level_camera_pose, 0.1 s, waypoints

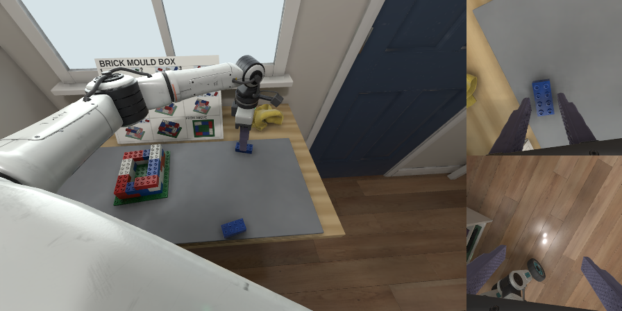R 539 409 -77, 0 100 0, 39 0 -92, 128. L 41 477 449, 0 100 0, -20 0 -98, 45. Base. Head 22 51. Camera 530, 0 78 63, 100 0 0
R635602231500600500539500408128 L510619362500600500480500402045 B500500500 E500500

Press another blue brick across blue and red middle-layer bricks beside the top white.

R635602231500600500538500408128 L510625362500600500480500402045 E495499
